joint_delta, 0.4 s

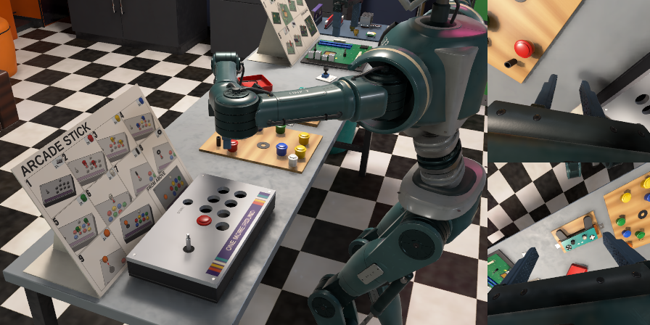R joints -23 134 45 118 131 -83 51, 353 -222 1147, 0 0 -100, 0 100 0, 110. L joints 88 55 -92 107 -92 87 -86, 441 249 946, -1 0 -100, -66 75 1, 39. Torso joints 403. Base. Camera -300 1214 1629, 49 -69 -53, -81 -58 1

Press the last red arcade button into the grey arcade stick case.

L474341500383481483542500 B500500500
